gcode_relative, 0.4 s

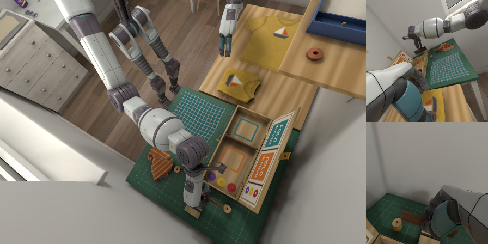R 881 -502 915, 35 5 -94, 14 -99 0, 0, tips 22 48 153, 30 68 154, 6 69 155. L 564 82 1002, 4 -8 -100, -50 86 -9, 56, tips 21 -20 153, 30 -96 155, 6 -96 154. Base. Camera 878 -437 1666, -34 16 -93, 76 62 -17

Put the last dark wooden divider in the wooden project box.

T1 G91 G1 X9.9 Y89.8 Z-2.5 A0.0 B-0.2 C-0.6 S0.0
T2 G91 G1 X0.0 Y0.0 Z0.0 A0.0 B0.0 C0.0 S55.9
